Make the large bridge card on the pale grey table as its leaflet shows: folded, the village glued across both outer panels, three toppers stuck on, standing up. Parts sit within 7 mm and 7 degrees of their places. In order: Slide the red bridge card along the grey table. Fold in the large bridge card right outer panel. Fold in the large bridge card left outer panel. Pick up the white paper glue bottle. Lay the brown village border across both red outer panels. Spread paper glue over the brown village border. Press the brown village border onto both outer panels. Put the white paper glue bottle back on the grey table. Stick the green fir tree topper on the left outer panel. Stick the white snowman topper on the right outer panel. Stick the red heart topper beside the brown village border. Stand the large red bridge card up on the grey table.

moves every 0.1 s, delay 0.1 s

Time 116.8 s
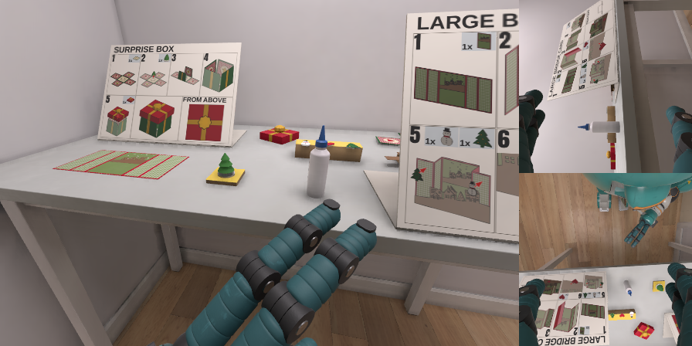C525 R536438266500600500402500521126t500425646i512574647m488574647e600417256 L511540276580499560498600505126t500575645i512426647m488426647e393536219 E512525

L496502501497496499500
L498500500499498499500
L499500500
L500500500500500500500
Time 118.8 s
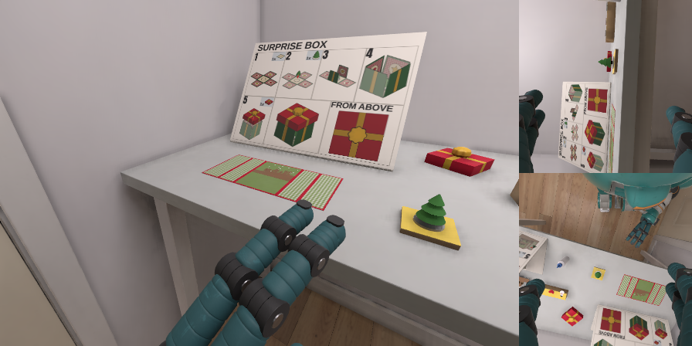C525 R533437269500600500402500521126t500425646i512574647m488574647e599415256 L506540279576500565500600500126t500575645i512426647m488426647e392534216 E512525

B504505509
hold
hold
hold
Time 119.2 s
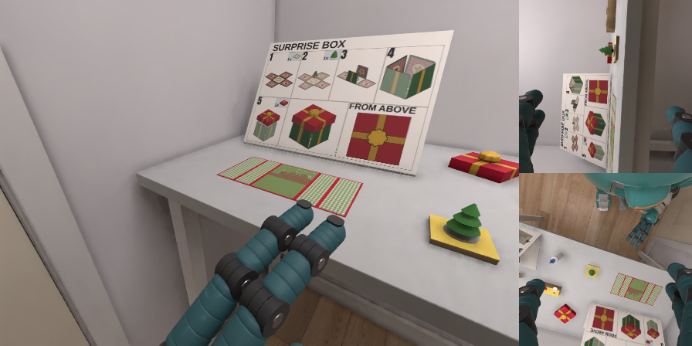C525 R534439266500600500402500521126t500425646i512574647m488574647e599418256 L507542276576500565500600500126t500575645i512426647m488426647e392537214 E512525

hold
hold
hold
hold
E493499
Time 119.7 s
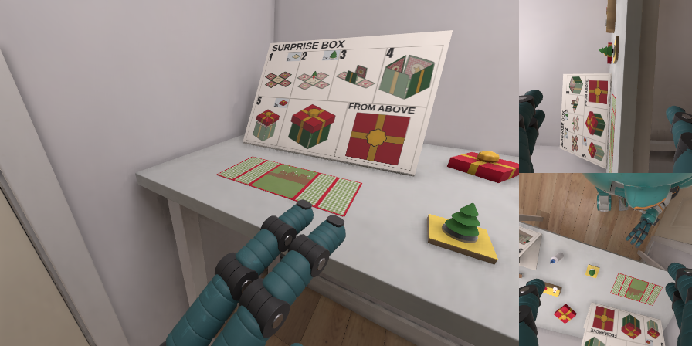C525 R534437266500600500402500521126t500425646i512574647m488574647e599415255 L507539276576500565500600500126t500575645i512426647m488426647e392534214 E512525

E473493
E442483
E408473
E380465
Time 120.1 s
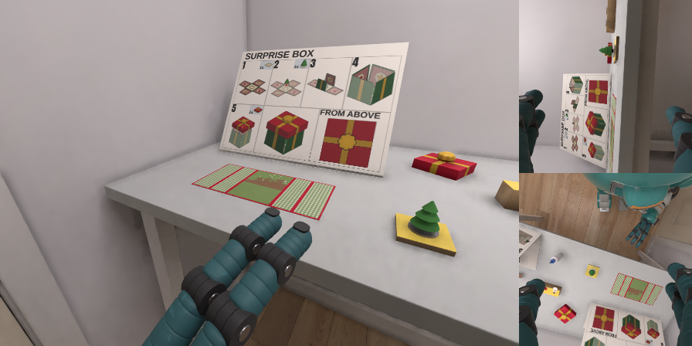C524 R530438269500600500401500512126t500425646i512574647m488574647e595416265 L502540276569500572500600500126t500575645i512426647m488426647e393535204 E501522

E364460
E362459
E374463
E399470
